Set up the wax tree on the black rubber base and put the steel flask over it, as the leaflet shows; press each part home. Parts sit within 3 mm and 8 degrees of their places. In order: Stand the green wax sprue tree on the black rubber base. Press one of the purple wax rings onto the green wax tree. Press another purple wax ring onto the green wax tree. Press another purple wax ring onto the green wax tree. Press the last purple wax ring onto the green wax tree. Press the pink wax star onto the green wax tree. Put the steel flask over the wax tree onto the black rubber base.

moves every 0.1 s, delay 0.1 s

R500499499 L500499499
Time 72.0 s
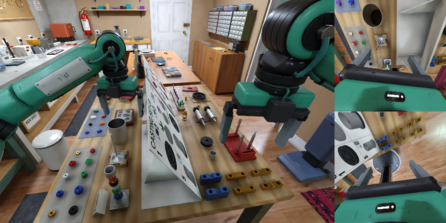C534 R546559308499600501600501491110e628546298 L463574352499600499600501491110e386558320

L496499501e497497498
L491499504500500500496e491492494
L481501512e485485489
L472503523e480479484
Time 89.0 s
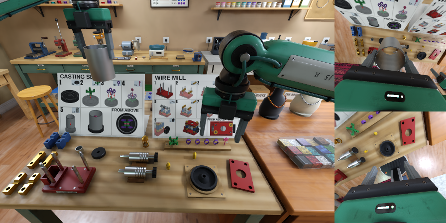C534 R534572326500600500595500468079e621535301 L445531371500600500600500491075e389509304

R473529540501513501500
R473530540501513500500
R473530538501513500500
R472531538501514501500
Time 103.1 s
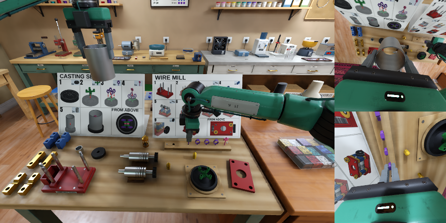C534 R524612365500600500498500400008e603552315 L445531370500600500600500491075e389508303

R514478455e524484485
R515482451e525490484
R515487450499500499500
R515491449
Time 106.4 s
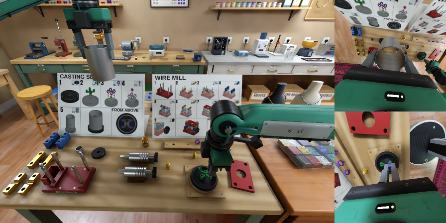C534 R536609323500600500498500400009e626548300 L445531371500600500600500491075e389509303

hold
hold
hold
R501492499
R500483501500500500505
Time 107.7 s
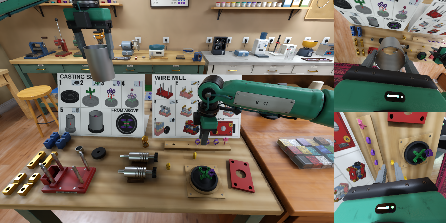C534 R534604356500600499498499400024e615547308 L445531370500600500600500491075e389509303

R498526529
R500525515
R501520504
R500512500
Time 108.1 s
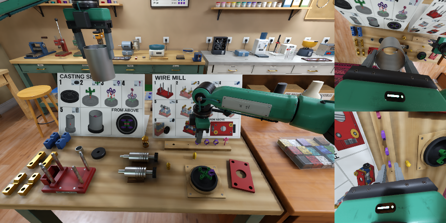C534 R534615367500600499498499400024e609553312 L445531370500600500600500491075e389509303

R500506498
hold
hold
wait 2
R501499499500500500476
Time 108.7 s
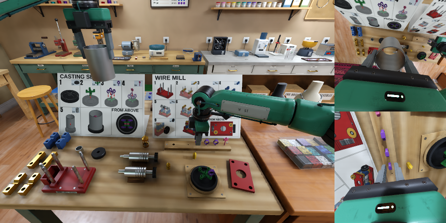C534 R534618367500600500498500400024e609555312 L445531370500600500600500491075e389509303

hold
R500499499
R500499499
hold
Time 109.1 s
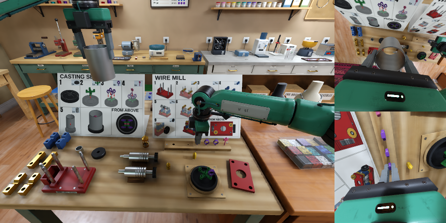C534 R534618367501600500498500400008e609555313 L445531370500600500600500491075e389509303

hold
R500491498
R500483495
R499477480
R497476462e513485491
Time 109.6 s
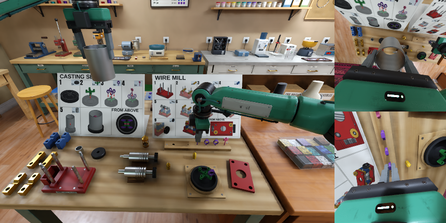C534 R534613365500600500498500400008e609554312 L445531370500600500600500491075e389509303

R496479450e516486489
R496483444e515488489
R496487443
R495490445
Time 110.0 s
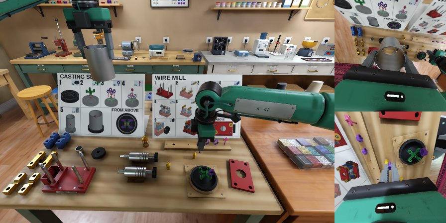C534 R531605345500600501498501400008e616547308 L445531370500600500600500491075e389509303

R495493450
R497497458
R498502472
R499505485
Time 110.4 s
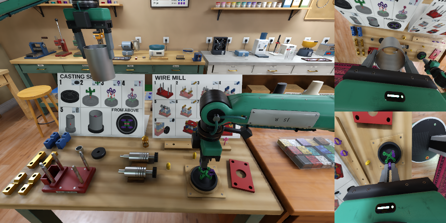C534 R529603326500600501498501400008e619545305 L445531371500600500600500491075e389509304

R500504494
hold
hold
R500499498
hold
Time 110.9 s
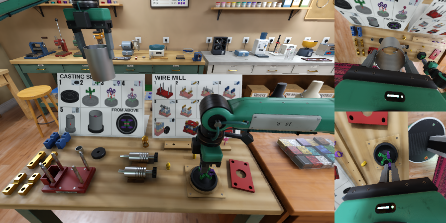C534 R529605323500600500498500400008e620546305 L445531371500600500600500491075e389509303

hold
hold
R500502499
R500505498
R501507498
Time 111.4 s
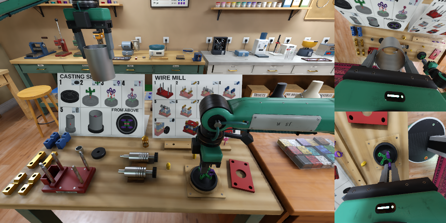C534 R529605323500600500498500400008e620546305 L445531371500600500600500491075e389509303

R501507499
R500507499
R501508499
hold
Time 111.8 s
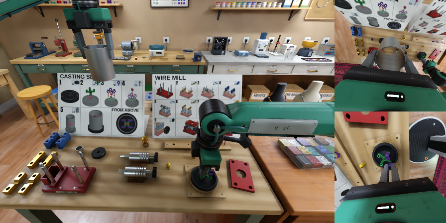C534 R529608323500600500498500400008e620548305 L445531371500600500600500491075e389509303

R501503498
R501500498
R501497499
R501496499
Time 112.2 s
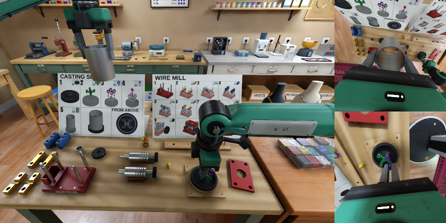C534 R529609323500600500498500400008e620548305 L445531371500600500600500491075e389509304

hold
hold
hold
hold
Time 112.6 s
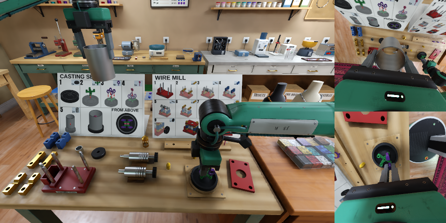C534 R529608323500600500498500400008e620548305 L445531370500600500600500491075e389509303

R501500498
R501502498500500500515
R501502499500500500510
hold
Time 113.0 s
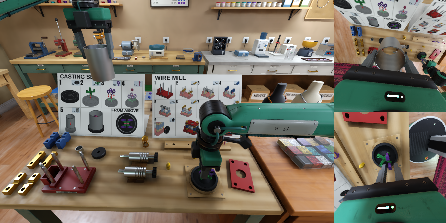C534 R529609323500600500498500400023e620548305 L445531371500600500600500491075e389509303

hold
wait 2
R500491498e500493499
R501483501500500500505
R506480517
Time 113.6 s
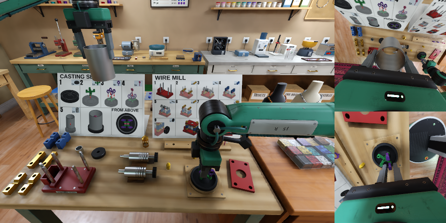C534 R529607323500600500498500400018e620547305 L445531371500600500600500491075e389509303

R512483534
R516491545
R518500550
R518508552e495507505
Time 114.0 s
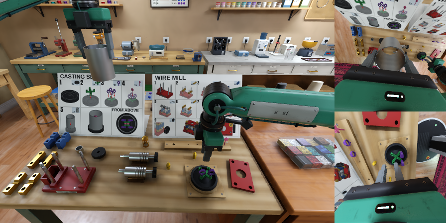C534 R533601336500600500498500400023e620545304 L445531371500600500600500491075e389509304

R517513551501500500504e492507507
R516518548
R515522543501500500497
R511525529
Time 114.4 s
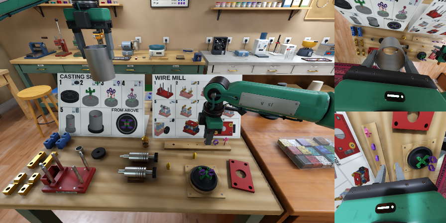C534 R541606358500600499498499400027e618549306 L445531370500600500600500491075e389509303

R506524515
R502519505
R501512501
R500506498
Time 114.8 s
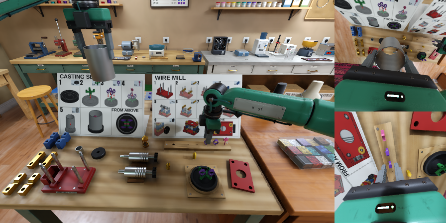C534 R544616367500600499498499400024e616554308 L445531370500600500600500491075e389509303

hold
hold
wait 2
R500499499501500500476
hold
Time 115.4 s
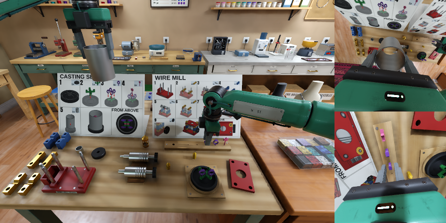C534 R544618367500600500498500400024e616555308 L445531370500600500600500491075e389509303

hold
R501499499
hold
hold
R501492499
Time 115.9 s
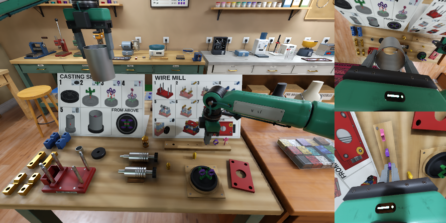C534 R544618367500600501498501400008e616555308 L445531370500600500600500491075e389509303

R500484497
R498475486
R495471472
R492472460
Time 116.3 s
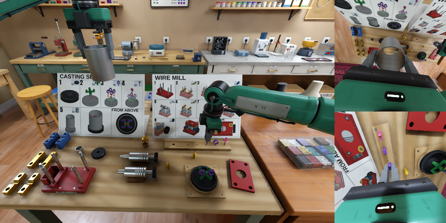C534 R543610363500600501498501400008e617552307 L445531370500600500600500491075e389509303

R492479453
R491485449499500500500e509488491
R491491450
R491496455
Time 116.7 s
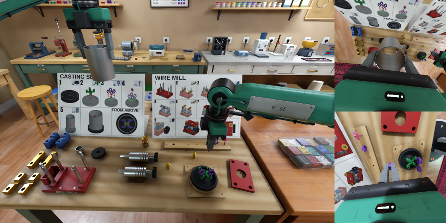C534 R539602344500600501498501400008e622547303 L445531370500600500600500491075e389508303

R493502464
R496506478499500500500
R498508489
R499505496
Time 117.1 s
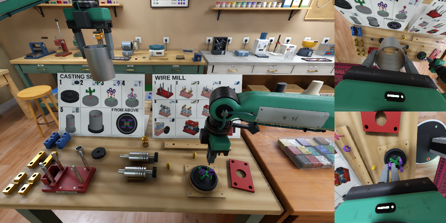C534 R536603331500600501498501400008e624546301 L445531371500600500600500491075e389509304

hold
hold
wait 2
R501502499
R502505499
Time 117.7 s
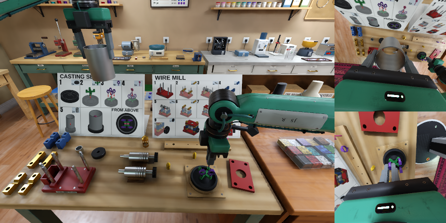C534 R536604331500600500498500400008e624546301 L445531371500600500600500491075e389509303

R502507499
R501507499
R500507499
R500507499
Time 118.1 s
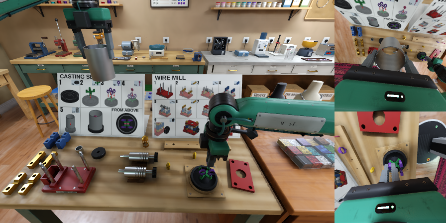C534 R537608331500600500498500400008e625548301 L445531371500600500600500491075e389509303

R500504499
hold
R501500499
R501497499
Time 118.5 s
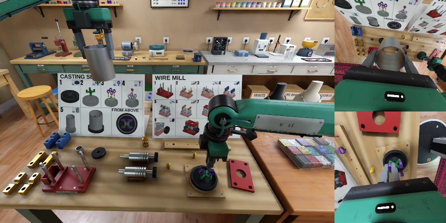C534 R537608331500600501498501400008e624549302 L445531371500600500600500491075e389509304

hold
R500497498
hold
hold
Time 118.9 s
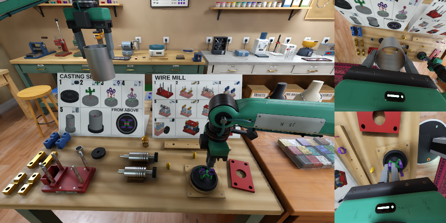C534 R537608331500600500498500400008e625549301 L445531370500600500600500491075e389508303

hold
R500500499
R500501499500500500514
R501501499500500500510
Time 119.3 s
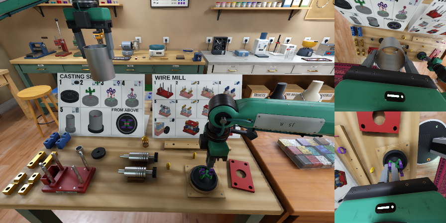C534 R536608331500600500498500400008e624548302 L445531370500600500600500491075e389508303

hold
hold
R500499499
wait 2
R500492498
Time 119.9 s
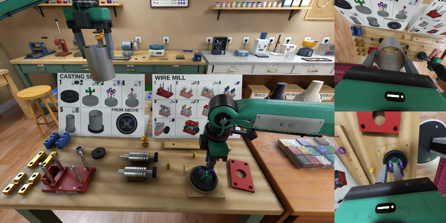C534 R537608331500600500498500400018e624549302 L445531371500600500600500491075e389509303

R501485501
R507480513
R514481526500500500506
R519490537e500496499
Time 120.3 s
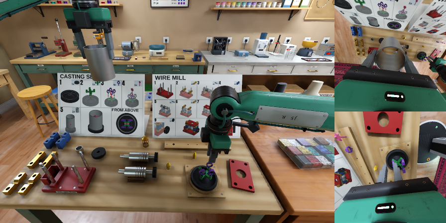C534 R539602335500600500498500400018e625547301 L445531371500600500600500491075e389509304

R521501543
R522509546
R522514545
R520520540
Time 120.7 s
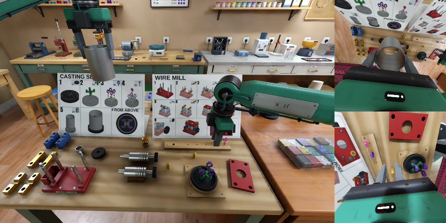C534 R548603354500600499498499400024e625547301 L445531371500600500600500491075e389509303

R517523533
R511524521
R505522510
R502517502
